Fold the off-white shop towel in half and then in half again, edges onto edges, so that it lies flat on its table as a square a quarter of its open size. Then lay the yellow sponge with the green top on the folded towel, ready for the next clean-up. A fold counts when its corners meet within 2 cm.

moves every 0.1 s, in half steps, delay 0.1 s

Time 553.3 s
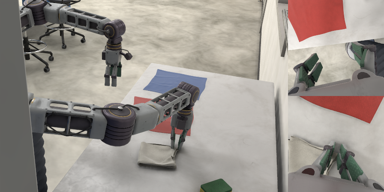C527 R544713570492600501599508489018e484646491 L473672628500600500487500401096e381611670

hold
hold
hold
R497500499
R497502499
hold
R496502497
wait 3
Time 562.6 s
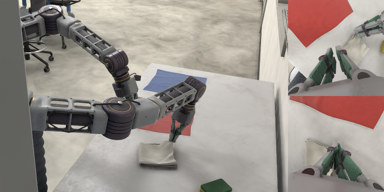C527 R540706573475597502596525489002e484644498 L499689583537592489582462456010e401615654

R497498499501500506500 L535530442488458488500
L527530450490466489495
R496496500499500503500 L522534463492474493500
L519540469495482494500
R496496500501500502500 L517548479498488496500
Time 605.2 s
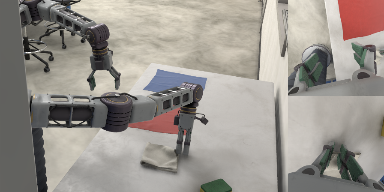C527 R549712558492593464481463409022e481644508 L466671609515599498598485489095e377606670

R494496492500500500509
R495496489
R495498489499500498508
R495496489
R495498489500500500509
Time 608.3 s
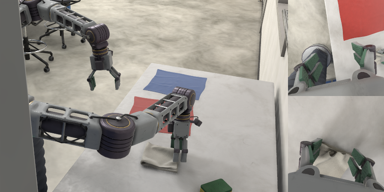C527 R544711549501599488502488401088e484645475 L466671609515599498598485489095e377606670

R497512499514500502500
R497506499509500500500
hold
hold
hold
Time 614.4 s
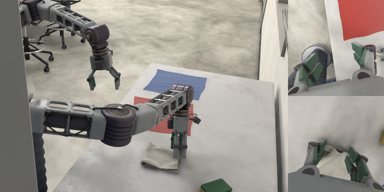C527 R544711553501596471502471404068e485644488 L466671609515599498598485489095e377606670

R500458504500502500500
R504456505504506500500
R516466501513516499500
R525478497521524497500
R531490495523528498500
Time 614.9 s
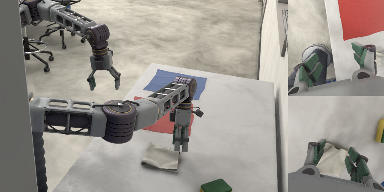C527 R546703554500597474497474403069e485641488 L466671609515599498598485489095e377606670

R529492495523526498500
R519494498514516498500
hold
hold
hold
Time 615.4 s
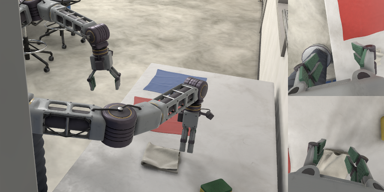C527 R552702553498599489480489403069e485642485 L466671609515599498598485489095e377606670

hold
R484496494506512499487
R469498490514522496476
R463500487515526495500
R466504489514524496486
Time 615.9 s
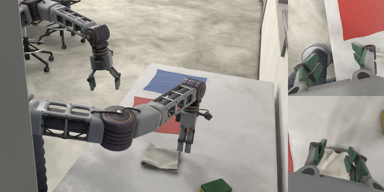C527 R549702553499600494472493404057e485643478 L466671609515599498598485489095e377606670

R478514495508516498500
R488524499
R496526502
R498522501
R496512500
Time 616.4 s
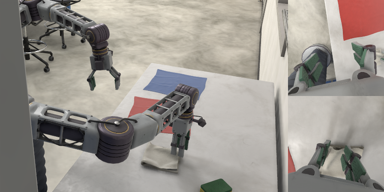C527 R545707551500600500461500408043e483646471 L466671609515599498598485489095e377606670

hold
R497494499502500499500
R497496499502500499491
R498498501500500500500
hold
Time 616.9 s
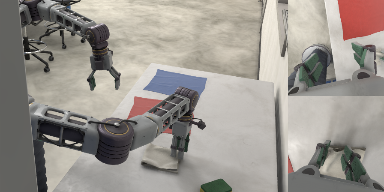C527 R545709551500600501461501408043e483646470 L466671608515599498598485489095e377606670

hold
hold
R497494499500500500490
hold
hold
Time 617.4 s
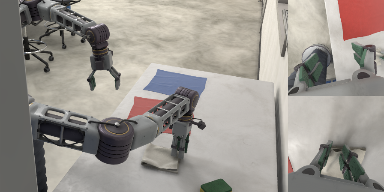C527 R545709551500600500461500408027e483646471 L466671609515599498598485489095e377606670

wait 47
R496496500500500500490
hold
hold
hold
hold
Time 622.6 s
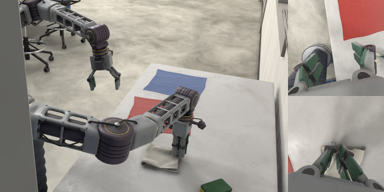C527 R545709551500600500461500408014e483646471 L466671609515599498598485489095e377606670

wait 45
R497496499500500500493
hold
hold
hold
hold
hold
R496490497509500496500
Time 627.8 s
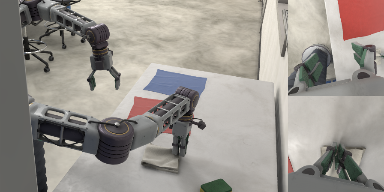C527 R545709551500600500461500408007e483646471 L466671609515599498598485489095e377606670

R494480492518500492500
R492476488524500489500
R492478488525500488500
R493484490526500490500
R494486492526500490500
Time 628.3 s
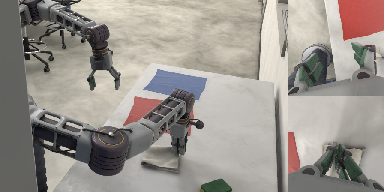C527 R544705549508598517462519409007e481647459 L466671608515599498598485489095e377606670

R494490492526500490500
R494490492528500489500
R494492492528500489500
R494492492526500490500
R494492492526500490500
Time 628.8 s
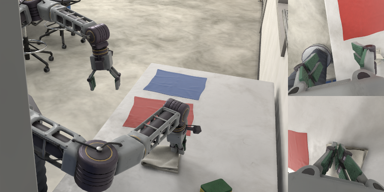C527 R543703547517590540465544417007e474648443 L466671608515599498598485489095e377606670

R495494494524500491500
R496494495516500492500
hold
hold
hold
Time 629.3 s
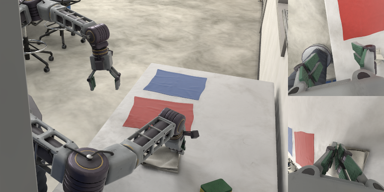C527 R543702545523582552468557424007e469648435 L466671608515599498598485489095e377606670

hold
R499504503504500500500
R500512504508502498500
R499520503
R500518500
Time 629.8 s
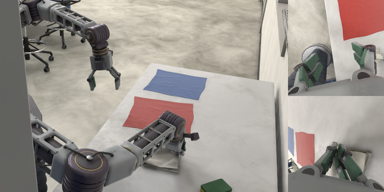C527 R543705546523580555468559426007e469649435 L466671608515599498598485489095e377606670

R500516496490500502500
R498514490481500507500
R498510490474498510500
R497508495473498513500
R499504498470500512500
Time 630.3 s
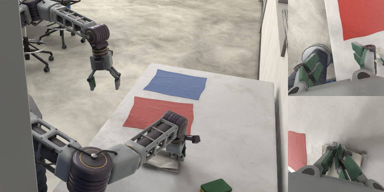C527 R544709544518588543466547419007e471650438 L466671609515599498598485489095e377606670

R497504499468500513500
R498500501470500512500
R498500501472500511500
R498498501481500507500
hold
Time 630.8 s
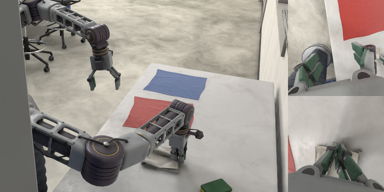C527 R544711544508598520462521410007e477649451 L466671609515599498598485489095e377606670

hold
hold
hold
R499496507
R499496516
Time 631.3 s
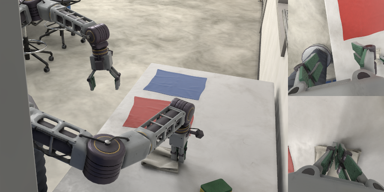C527 R544711544507598518462520410007e478649453 L466671608515599498598485489095e377606670

R499496521499500498500
R500496520
R500496520
R500496520498500501500e510498531
R501500515490500502500e513494542
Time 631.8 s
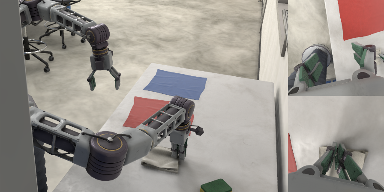C527 R545711549508598518462520410007e479650457 L466671609515599498598485489095e377606670

R498504510481500507500
R499508507477500508500
R498508505479500508500
R496502502486500504500
R497500499
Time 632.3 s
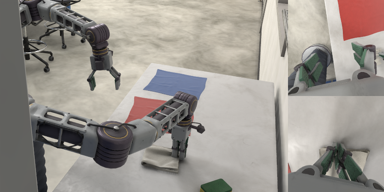C527 R545713551501600502461503408007e483648468 L466671609515599498598485489095e377606670

hold
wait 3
R497502499
hold
R497502499
hold
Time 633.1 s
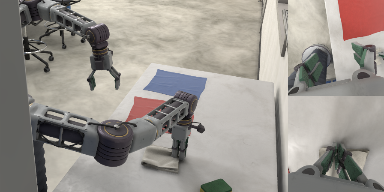C527 R545713551501600501461502408007e483648470 L466671609515599498598485489095e377606670

hold
R496494495502500499500
R496490491504500498500
R496488486
R493486486504500500500
R493486486
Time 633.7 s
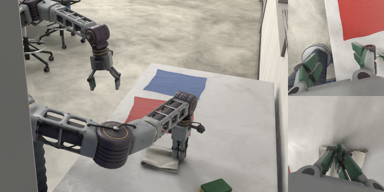C527 R545712550502600503461503408007e483648467 L466671609515599498598485489095e377606670

R494490483500500500500
R493496486493500503500
R494500483487500506500
R495502485483500506500
R495504485481500507500
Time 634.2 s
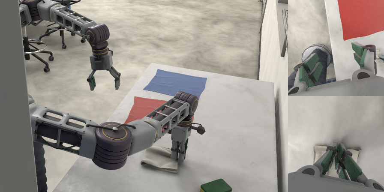C527 R544711545499600498461498408007e482647466 L466671609515599498598485489095e377606670

R494502492486500504500
hold
hold
hold
R498500501496500502500
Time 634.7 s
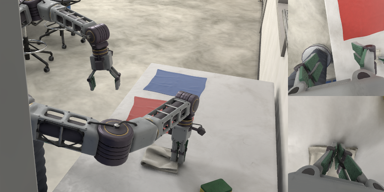C527 R543712544496600491461490408007e483647469 L466671609515599498598485489095e377606670

R498504501495500503500
R498506501493500503500
R498504501495500503500
R496502502
hold
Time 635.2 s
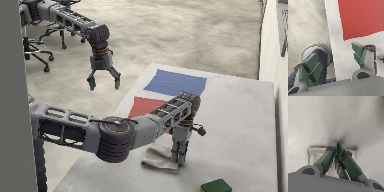C527 R543713544494599487461485409007e484647473 L466671609515599498598485489095e377606670

R497496499511500495500
R496488497522500490500
R496482495527500487500
R495478498530500488500
R496480502530500488500
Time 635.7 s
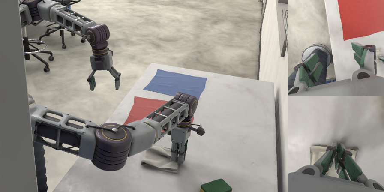C527 R543711544501600501461501408007e482647464 L466671609515599498598485489095e377606670

R499484503530500488500
R497488504530500488500
R497488504530502488500
R496488506530500488500
R499488507530500488500
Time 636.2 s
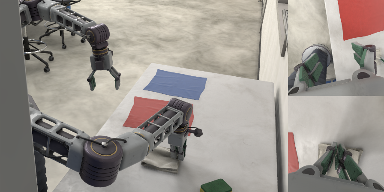C527 R543708545512596527462529412007e477648449 L466671609515599498598485489095e377606670

R498490510530500488500
R499492512528500489500
R501496517524500489500
R503500521520500491500
R499500516
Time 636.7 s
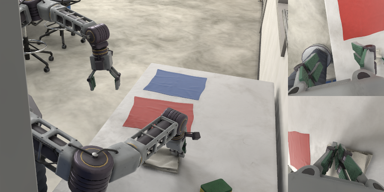C527 R544707548521585549467553422007e471650439 L466671608515599498598485489095e377606670

hold
R496496502502500499500
hold
hold
hold
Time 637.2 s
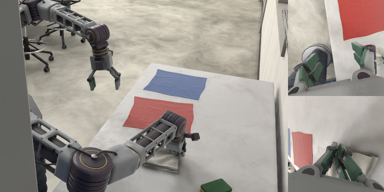C527 R544707549522583552468556424007e471650438 L466671609515599498598485489095e377606670

R496496500512500497500
R495494498524500491500
R496494495529500486500
R496490495529500486500
R496492495532500487500
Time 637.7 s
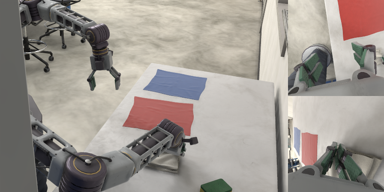C527 R544707548527572564472570434007e467651433 L466671608515599498598485489095e377606670

R496492495530502488500
R496494497518502492500
R496494502507500497500
hold
hold
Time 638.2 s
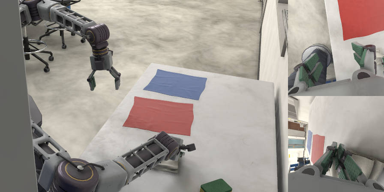C527 R544706548532558575477581447007e462651428 L466671608515599498598485489095e377606670

hold
R498506501
R497514504498500501500
R497516504489498505500
R496510502479498508500
R497504499472500511500
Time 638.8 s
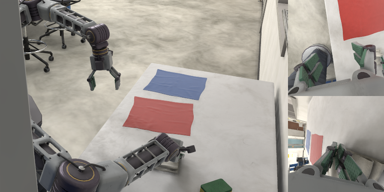C527 R544709548530561573476579444007e463652429 L466671608515599498598485489095e377606670

R497502499470500512500
R499500498470500512500
R498502496468500513500
R498500496468500511500
R497498499468500511500e532492549
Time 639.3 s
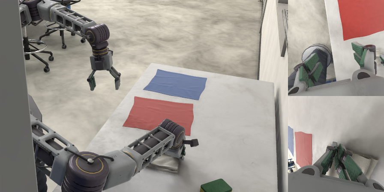C527 R544711547523580555469560426007e469652436 L466671609515599498598485489095e377606670

R497500499468500513500
R499500498468500513500
R497500499468500513500
R497500499468500513500
R498502501468500513500
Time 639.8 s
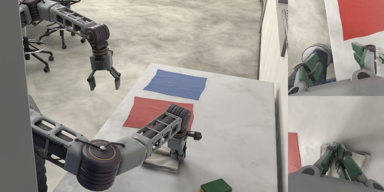C527 R544711547513594530464533413007e476650448 L466671609515599498598485489095e377606670

R498504501470500512500
R496506502470500512500
R497506504472500511500
R497502504481500507500
R497502499490500502500
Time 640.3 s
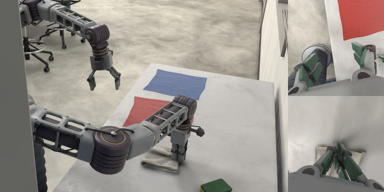C527 R544713547502600507461507408006e482648464 L466671609515599498598485489095e377606670

hold
hold
R497502499501500497507
R500502504501498497500
R502500508504494498510
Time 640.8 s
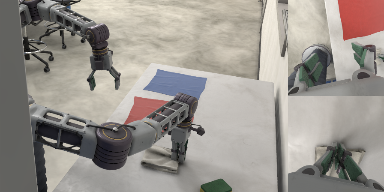C527 R544713547500600500461500408006e482648467 L466671609515599498598485489095e377606670

R501498511504492498500
R499500507502492499506
R499500507500492500500
R499502507500492500506
R497502508501492497500
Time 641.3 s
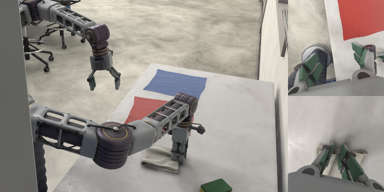C527 R545713549501600502467502406023e483648468 L466671609515599498598485489095e377606670

R497502508501492497506
R499504507500492500500
R498504505500492500505
R498504505500492500500
R497504504502492499500
